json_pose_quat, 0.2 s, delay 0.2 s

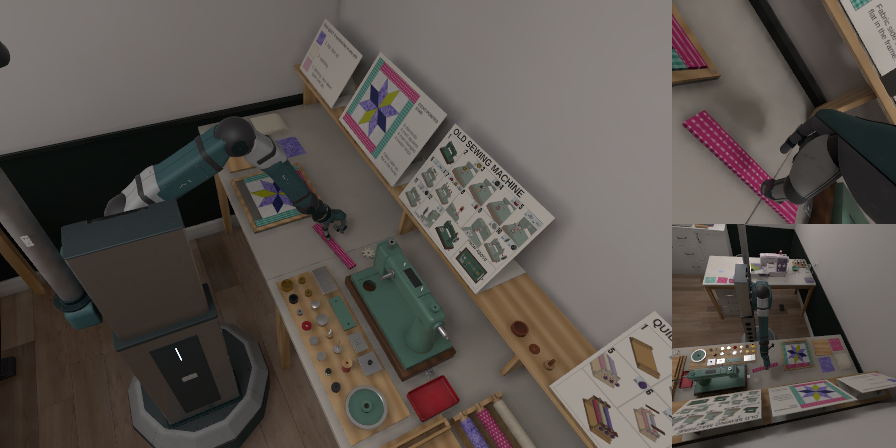R 50 -600 69, -17 -3 -99, 19 -98 0, 27, tips 15 18 124, 15 77 125, 6 43 74. Base. Camera -810 -119 1247, 58 -32 -75, -42 -91 7
{"arm": {"position": [0.050, -0.600, 0.069], "rotation": [0.006, 0.992, 0.097, -0.084], "gripper": 0.027, "thumb": [0.015, 0.018, 0.124], "index": [0.015, 0.077, 0.125], "middle": [0.006, 0.043, 0.074]}, "base": [0.000, 0.000, 0.000]}

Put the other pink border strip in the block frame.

{"arm": {"position": [0.050, -0.600, 0.039], "rotation": [0.007, 0.992, 0.097, -0.085], "thumb": [0.015, 0.017, 0.124]}}
